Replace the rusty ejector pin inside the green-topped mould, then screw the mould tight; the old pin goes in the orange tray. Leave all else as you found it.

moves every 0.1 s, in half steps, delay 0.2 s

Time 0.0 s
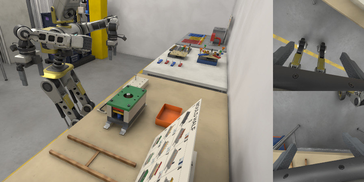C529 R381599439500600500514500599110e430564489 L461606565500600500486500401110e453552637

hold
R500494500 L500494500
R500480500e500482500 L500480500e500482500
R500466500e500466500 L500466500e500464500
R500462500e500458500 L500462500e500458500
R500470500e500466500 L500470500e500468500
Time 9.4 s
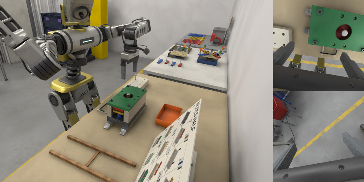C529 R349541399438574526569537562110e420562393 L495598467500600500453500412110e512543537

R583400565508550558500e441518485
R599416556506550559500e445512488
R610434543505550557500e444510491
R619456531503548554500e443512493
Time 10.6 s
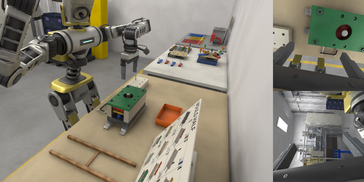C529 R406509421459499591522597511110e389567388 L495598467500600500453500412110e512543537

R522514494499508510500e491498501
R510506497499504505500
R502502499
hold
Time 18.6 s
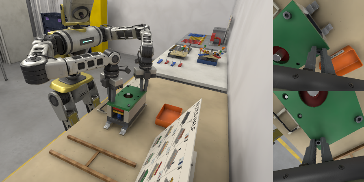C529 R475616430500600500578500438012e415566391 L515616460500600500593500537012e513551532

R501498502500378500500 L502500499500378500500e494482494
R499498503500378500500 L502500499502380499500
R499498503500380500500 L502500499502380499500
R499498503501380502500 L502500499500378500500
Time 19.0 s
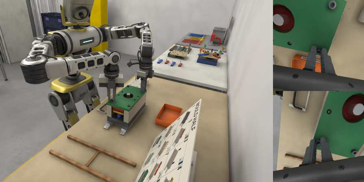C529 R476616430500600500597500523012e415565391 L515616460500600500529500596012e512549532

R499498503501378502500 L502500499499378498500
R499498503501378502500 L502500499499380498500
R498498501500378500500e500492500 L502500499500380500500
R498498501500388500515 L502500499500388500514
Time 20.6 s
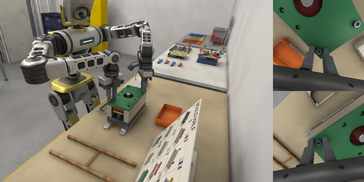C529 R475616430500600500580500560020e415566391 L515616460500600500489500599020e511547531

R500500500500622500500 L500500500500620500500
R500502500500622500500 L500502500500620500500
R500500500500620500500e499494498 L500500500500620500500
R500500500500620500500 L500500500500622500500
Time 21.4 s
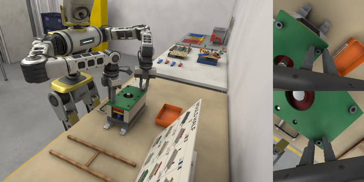C529 R476616430500600500541500409020e415565391 L515616460500600500599500490020e513552532

R500500500500620500500 L500500500500620500500
R500500500500620500500 L500500500500622500500
R500500500500620500500 L500500500500622500500
R500500500500622500500e499492498 L500500500500620500500
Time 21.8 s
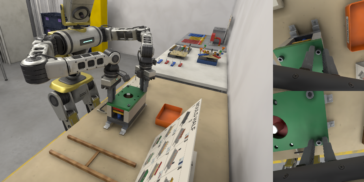C529 R475616430500600500454500411020e415565391 L515616460500600500554500416020e513554532

R500500500500622500500 L500500500500620500500
R500498500500620500500 L500500500500620500500e500500500
R500500500500620500500 L500500500500622500500
R500500500500612500480 L500500500500614500480
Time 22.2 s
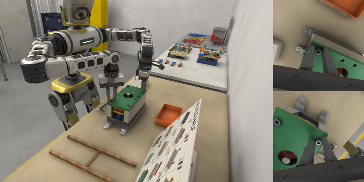C529 R475616430500600500402500481020e415565391 L515616460500600500468500405020e513557532

R500500500500572500500 L500500500500570500500
L500500500500526500500
hold
hold
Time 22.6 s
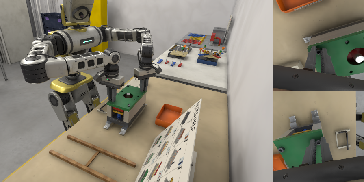C529 R476616430500600500410500544012e415565391 L515616460500600500417500444012e513557532

hold
R500500500500450500500 L501500502500450500500
R500500500500402500500 L501500502500400500500
R500500500498382501500 L500500500500380500500
R500500500498380501500 L500500500500380500500
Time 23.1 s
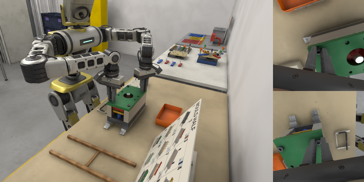C529 R476616430500600500405500531012e415565391 L515616460500600500425500434012e513557532

R500500500500378500500 L500500500500380500500
R500500500500378500500e497496499 L500500500500380500500e498488497
R500500500500380500500 L500500500500378500500
R500500500500380500500 L500500500500378500500
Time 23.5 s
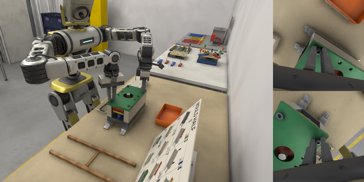C529 R475616430500600500416500446012e415566391 L515616460500600500505500400012e513556532

R500500500500380500500 L500500500500380500500
R501500502500378500500 L500500500500380500500
R501500502500378500500e503494501 L502500499500380500500
R501500502500380500500 L502500499500378500500e496484498
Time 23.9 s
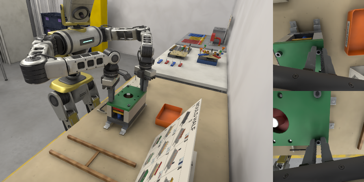C529 R475616430500600500489500401012e415565391 L515616460500600500581500441012e513554532

R501500502500380500500 L502500499500378500500
R501500502500378500500 L502500499500380500500
R501500502500378500500 L502500499499380498500
R501500502500380500500 L502500499499378498500
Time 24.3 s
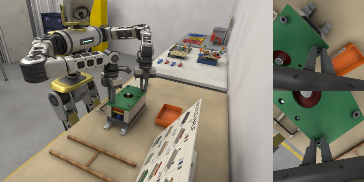C529 R475616430500600500571500429012e415564391 L515616460500600500596500527012e512551532

R501500502500380500500 L502500499500378500500
R499500503500378500500 L502500499500380500500
R499500503500378500500 L502500499500380500500e494482497
R499500503500378500500 L502500499500378500500
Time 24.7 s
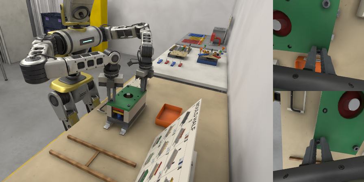C529 R476616430500600500599500511012e415565391 L515616460500600500539500592012e512549531

R499500503499378503500e505494501 L503500501499378498500
R499500503499380503500 L503500501500380500500
R498500501501380502500 L503500501500380500500
R498500501500388500514 L503500501502386499515
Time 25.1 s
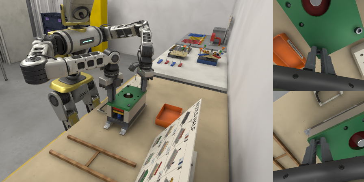C529 R476616430500600500553500585012e415565391 L515616460500600500453500588012e511546531

R498500501500428500508 L503500501502428499508
L500500500500474500500
hold
R500500500500508500500 L500500500500508500500
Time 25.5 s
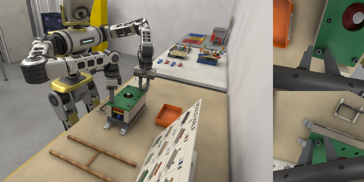C529 R475616430500600500481500598021e415565391 L515616460500600500405500532020e509543530

R500500500500550500500 L500500500500550500500
R500500500500594500500 L500500500500596500500
R500500500500616500500e503494501 L500500500500618500500
R500500500500620500500 L500500500500620500500
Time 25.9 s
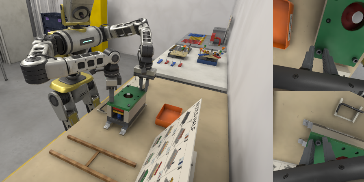C529 R475616430500600500494500600020e415566391 L515616460500600500410500544020e510544530

R500500500500622500500 L500500500500620500500
R500500500500622500500 L500500500500620500500
R500500500502620499500 L500500500500620500500e503506501
R500500500502620499500 L500500500499622498500
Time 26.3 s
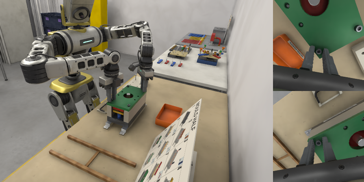C529 R475616430500600500573500568020e415565391 L515616460500600500477500597020e511547531

R500500500500622500500 L500500500499622498500
R500500500500622500500e503494501 L500502500500620500500
R500500500500620500500 L500500500500620500500
R500500500500620500500 L500500500500620500500
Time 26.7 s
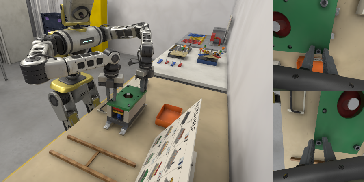C529 R475616430500600500599500485020e415566391 L515616460500600500562500578020e512549532

R500500500500620500500 L500500500500620500500
R502500499500620500500 L500500500500622500500
R500500500500622500500 L500500500500622500500
R500500500500622500500e500498500 L500500500500620500500
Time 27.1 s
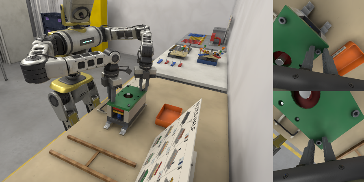C529 R475616430500600500551500414020e415565391 L515616460500600500600500501020e513553532

R500500500500620500500 L500500500500620500500
R500500500500620500500 L500500500500620500500
R500502500500620500500 L500502500500620500500
R500500500500620500500e499494498 L500500500500622500500
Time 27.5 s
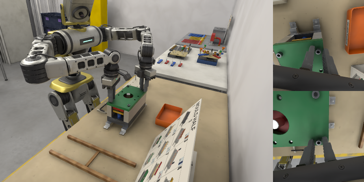C529 R476616430500600500464500407020e415565391 L515616460500600500563500422020e513554532

R500500500500622500500 L500500500500622500500e499502498
R500498500500622500500 L500500500500620500500
R500500500500620500500 L500498500500620500500
R500500500500612500480 L500500500500612500480
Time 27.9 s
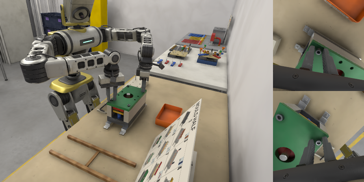C529 R476616430500600500405500470020e415565391 L515616460499600500479500402020e513556532

R500500500500572500500 L500500500500572500500
hold
L501500502500504500500
R500500500500500500500
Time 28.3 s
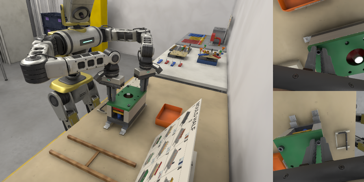C529 R476616430500600500410500543012e415565391 L515616460500600500418500443012e513557532

hold
hold
R500500500500450500500 L501500502500450500500
R500500500500400500500 L501500502500400500500
R500500500500380500500 L500500500500380500500
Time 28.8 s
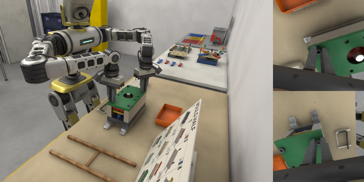C529 R476616430500600500409500541012e415565391 L515616460500600500419500441012e513557532

R500500500500380500500e500494500 L500500500500378500500
R500500500500380500500 L500500500500380500500
R500500500500380500500 L500500500500380500500
R500500500500380500500 L500500500500378500500e498488501
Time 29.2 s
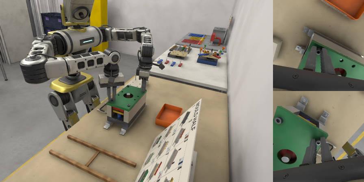C529 R475616430500600500410500456012e415565391 L515616460500600500494500400012e513556532

R500500500500378500500 L500500500500378500500
R500500500500378500500 L500500500500380500500
R501500502500380500500 L500500500500380500500
R501500502500380500500e499492498 L501500497500380500500
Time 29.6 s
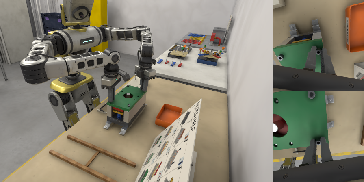C529 R475616430500600500479500402012e415565391 L515616460500600500574500433012e513554532

R501500502499378498500 L501500497500378500500
R501500502500378500500 L501500497498378501500e496484498
R501500502500378500500 L502500499497380499500
R501500502500380500500 L502500499499380498500
